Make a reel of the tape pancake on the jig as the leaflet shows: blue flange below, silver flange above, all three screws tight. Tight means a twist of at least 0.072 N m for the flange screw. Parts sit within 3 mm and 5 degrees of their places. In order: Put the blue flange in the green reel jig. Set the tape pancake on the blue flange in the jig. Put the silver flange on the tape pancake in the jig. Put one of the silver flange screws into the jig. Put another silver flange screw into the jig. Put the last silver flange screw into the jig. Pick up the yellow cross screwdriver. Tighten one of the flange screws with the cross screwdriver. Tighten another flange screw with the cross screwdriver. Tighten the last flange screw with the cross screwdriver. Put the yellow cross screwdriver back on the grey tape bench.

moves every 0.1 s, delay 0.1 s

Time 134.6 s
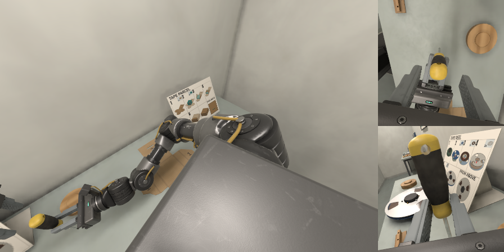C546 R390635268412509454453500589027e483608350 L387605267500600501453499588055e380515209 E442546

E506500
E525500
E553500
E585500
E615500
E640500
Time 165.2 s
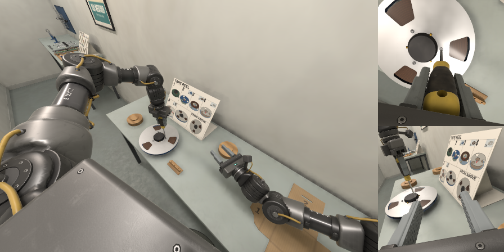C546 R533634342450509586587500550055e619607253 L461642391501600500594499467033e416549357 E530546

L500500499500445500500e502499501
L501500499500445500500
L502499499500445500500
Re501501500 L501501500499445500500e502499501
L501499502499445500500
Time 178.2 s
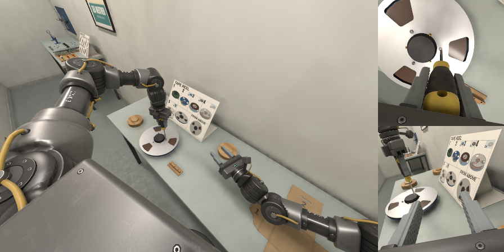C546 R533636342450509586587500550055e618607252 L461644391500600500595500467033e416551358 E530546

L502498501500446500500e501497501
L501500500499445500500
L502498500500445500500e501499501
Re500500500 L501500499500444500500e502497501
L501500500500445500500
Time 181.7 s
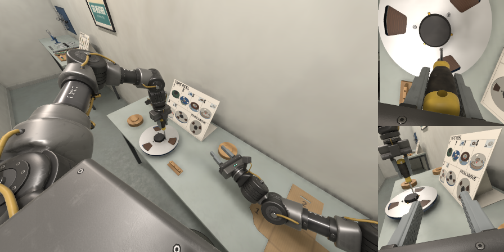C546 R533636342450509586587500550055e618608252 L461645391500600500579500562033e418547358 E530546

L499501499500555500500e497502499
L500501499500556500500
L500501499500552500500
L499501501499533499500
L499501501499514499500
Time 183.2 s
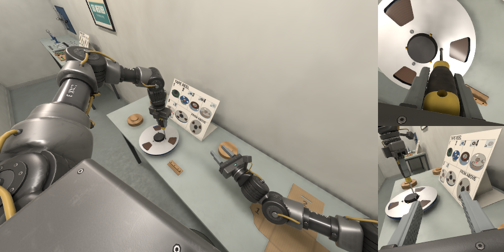C546 R533635342450509586587500550055e619607252 L461644391500600500590500455033e419545358 E530546

L500501500500537500500e498503500
L500501500500536500500
L500501500500524500500
hold
hold
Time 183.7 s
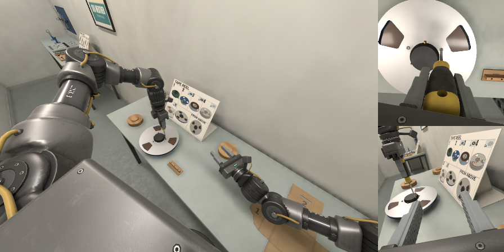C546 R533635342450509586587500550055e619608252 L460645391500600500558500418033e418546358 E530546

hold
L500500500
L500498500
L500497500
L501495500
L501494500500502500500
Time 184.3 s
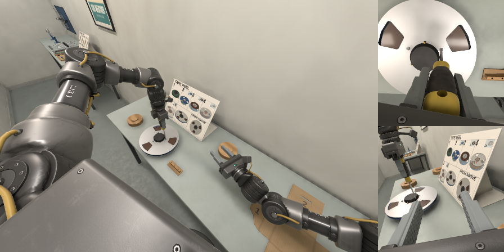C546 R533635342450509586587500550055e619608252 L460645391500600500557500418033e418546357 E530546

hold
hold
L501495499
hold
hold
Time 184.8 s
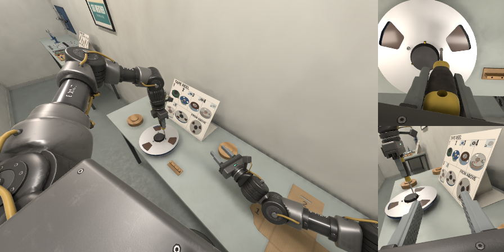C546 R533635342450509586587500550055e619608252 L460644391500600500557500418033e418545357 E530546

L500498499
hold
L500500499
L500501499
L501501499500500500500
L501501499
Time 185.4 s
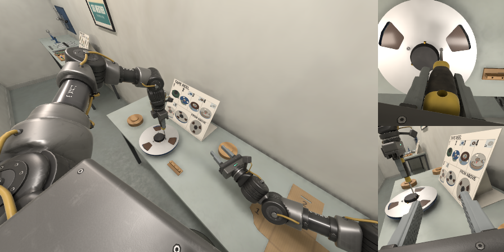C546 R533635342450509586587500550055e619608252 L460645391500600500557500418033e418546358 E530546

L501500499500499500500
hold
L499500500500499499500
hold
hold
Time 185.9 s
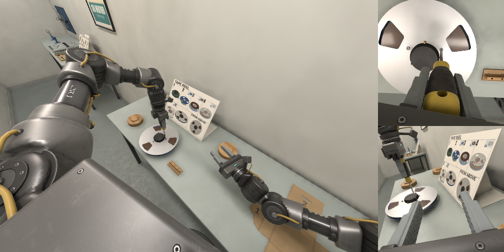C546 R533635342450509586587500550055e619608252 L460645391500600500558500418033e418546358 E530546

L501500500500499500500
hold
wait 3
L500500500
hold
hold
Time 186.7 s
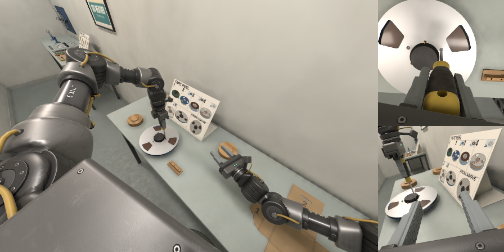C546 R533635342450509586587500550055e619608252 L460645391500600500559500419033e418546358 E530546

hold
L500500500500499500500
hold
L500499500500499500500
L500497500
L500496500
L500496500
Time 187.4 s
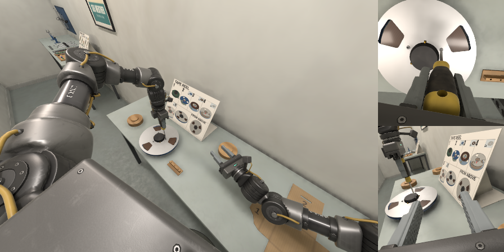C546 R533635342450509586587500550055e619608252 L460645391500600500560500420033e418546358 E530546

L500497499
hold
L501499500
hold
hold
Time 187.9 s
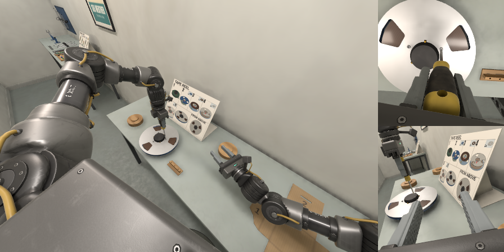C546 R533635342450509586587500550055e619608252 L460644391500600500560500420033e418546358 E530546

L500498500500498500500
L500497500500496500500
L500495500500493500500
L500495499500490500500
L499494499500487500500
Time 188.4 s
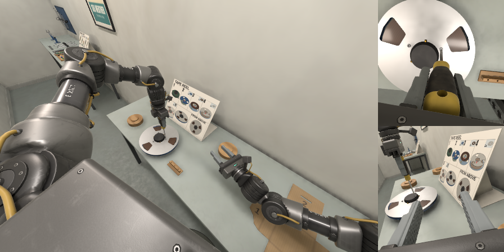C546 R533635342450509586587500550055e619608252 L461643391500600500564500423033e418545358 E530546

L497493499500485500500
L495492498500484500500
L494493497500483500500
L492495496500482500500
L490498496500481500500
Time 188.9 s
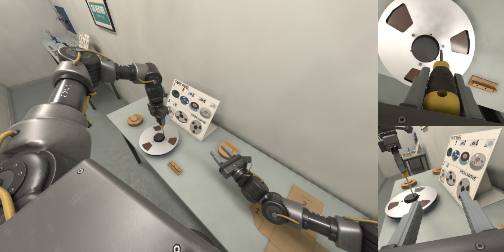C546 R533635342450509586587500550055e619608252 L459639390500600500582500443033e415545357 E530546

L487499496500481500500
L485500495500482500500
L482500494500482500500
L481500494500481500500
L482500494500481500500
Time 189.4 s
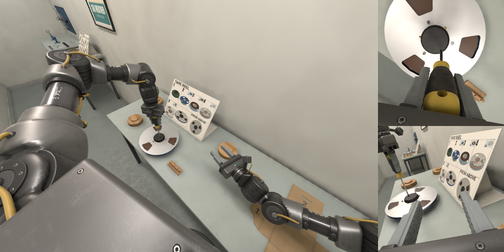C546 R533635342450509586587500550055e619608252 L452639388500600500597500474033e407546354 E530546

L483500495500482500500
L486500496500482500500
L489500496500482500500
L492501497500483500500
L494502498500484500500
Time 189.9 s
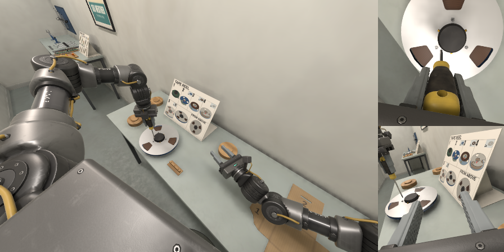C546 R533635342450509586587500550055e619608252 L444639386500600500600500507033e400548350 E530546

L495503500499486500500
L496503500499489500500
L498502499500492500500
L499501498501495500500
L499500500500497500500
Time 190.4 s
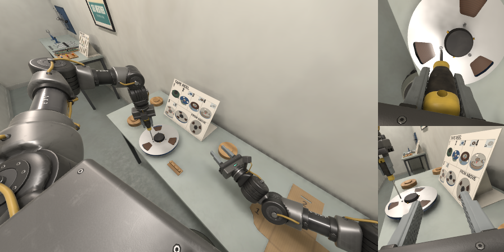C546 R533635342450509586587500550055e619608252 L441641385500600500595500530033e398549349 E530546

L500499500
hold
hold
L500499500500479500500e501498500
L501499500500458500500
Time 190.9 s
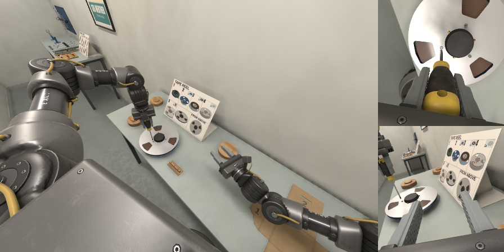C546 R533635342450509586587500550055e619608252 L441641385500600499595500532033e398549349 E530546

L501499500500449500500
L502500500500448501500
L502500501500447501500
L501500500500447500500e502497500
L500500500500447500500
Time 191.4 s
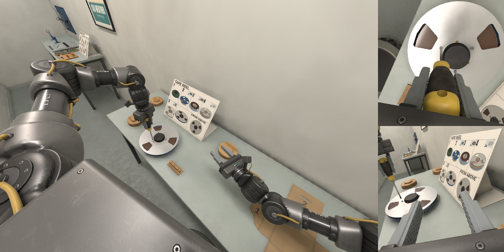C546 R533635342450509586587500550055e619608252 L442641386500600500538500592033e398551349 E530546

L500499501500447500500e501497501
L500499500500447500500
L499499501500447499500
Re501501500 L499501502499448500500e500499500
L499499501500448500500
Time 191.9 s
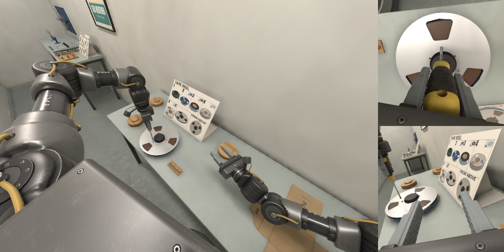C546 R533636342450509586587500550055e618608252 L442642386500600500447500585033e398552349 E530546

Re501500500 L500498501500448500500e500498500
L499499499500447500500
L499500500500447500500
L499500499500451500500
L499502500500469500500
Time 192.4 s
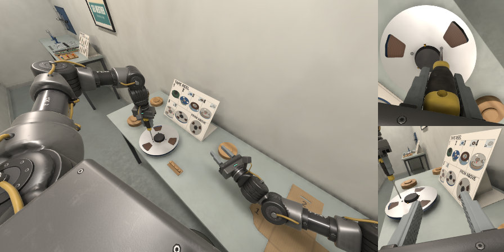C546 R533636342450509586587500550055e618608252 L441641386500600500400500506033e398552349 E530546

L500503500500487500500
L501504500
L501503500
hold
L500501499
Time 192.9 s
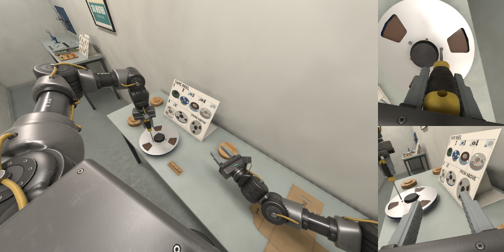C546 R533636342450509586587500550055e618608252 L441643386500600500402500478033e398553349 E530546

hold
hold
hold
L500499500500501500500
hold
L500500500500501500500
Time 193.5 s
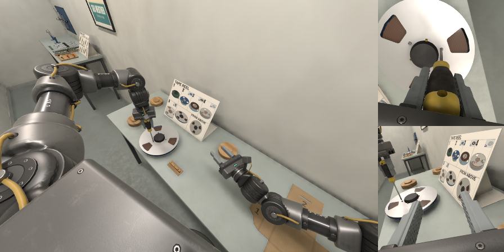C546 R533636342450509586587500550055e618608252 L441643386500600500402500479033e398553349 E530546

L500501500500502500500
L500501500500502500500
L500501500500502500500
L500502499
L500503499500501500500
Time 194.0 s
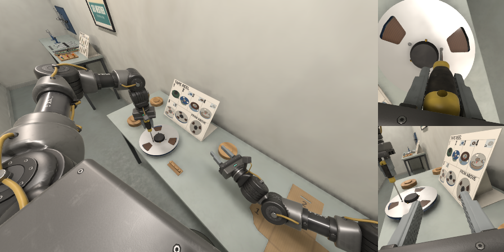C546 R533636342450509586587500550055e618608252 L441644387500600500402500482033e398554349 E530546

L500503500
L500502500
L500501500
hold
hold
L501501500500521500500e501496501
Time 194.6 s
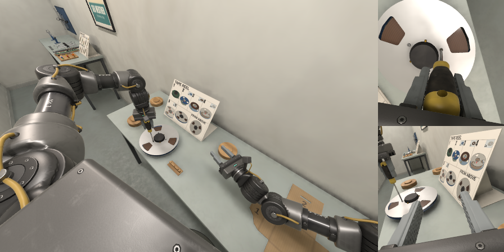C546 R533636342450509586587500550055e618608252 L441645387500600500402500482033e398554350 E530546

L501501500500541500500
L501501500500552500500
L501501499500552500500
L501501499500553500500e502494501
L501502499500553500500
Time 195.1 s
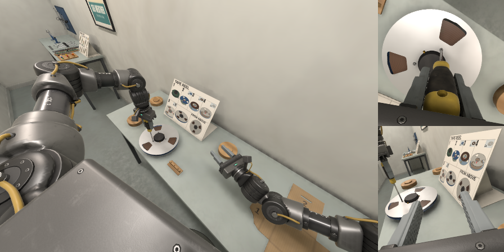C546 R533635342450509586587500550055e619607252 L441644386500600500416500554033e399552350 E530546

L501502499500552500500
L501502499500552500500
L501502500499552500500e501495501
L501502500499552500500
L499502499500552499500
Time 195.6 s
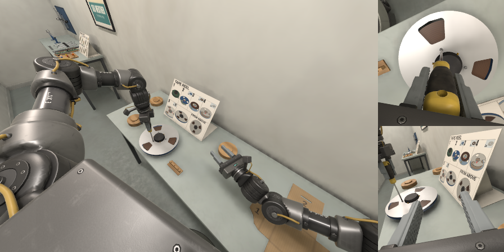C546 R533635342450509586587500550055e619607252 L442644386500600500494500600033e400549351 E530546

L499502499500552499500e498495499
L499502499500553499500
L500502499500552500500
L500502499500552500500
L499502499500552500500
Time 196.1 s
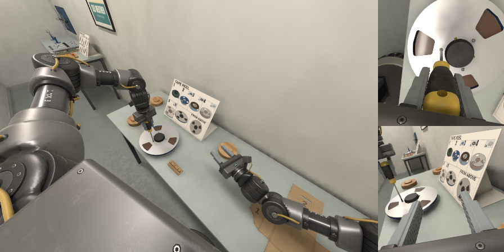C546 R533635342450509586587500550055e619607252 L441644386500600500576500564033e400547351 E530546

L498502500500552499500
L498502500500553499500
L499502500500552500500e497505499
L499502500500552500500
L499502500500552500500
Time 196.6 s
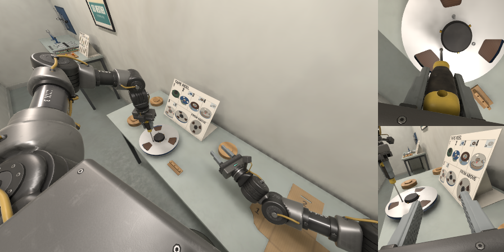C546 R533635342450509586587500550055e619607252 L441644386500600500597500477033e400547350 E530546

L499502500500552500500
L500502501500552500500e499503500
L500502502499552500500
L499502502499552499500
L499502501500553499500
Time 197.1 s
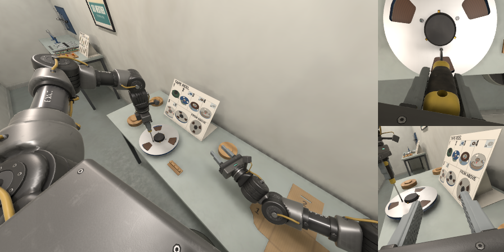C546 R533635342450509586587500550055e619608252 L441644386500600500540500408033e400547350 E530546

L499502501500553499500e498502499
L501502501500549500500
L500502501500530500500
L500502500500512500500
hold
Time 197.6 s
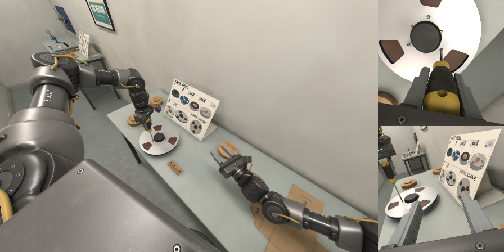C546 R533635342450509586587500550055e619607252 L440644386500600500467500406033e400547350 E530546

hold
L500500500
L500498500
L500496500
L500496500500496500500
L500497499500478500500
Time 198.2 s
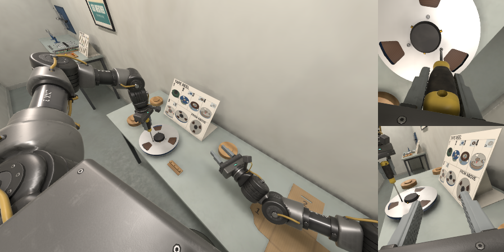C546 R533635342450509586587500550055e619607252 L440643386500600500466500406033e400546350 E530546

L500499498500458500500
L499500498500447500500
L500500499500445500500
L501500499500445500500e500502500
L501499499500445500500
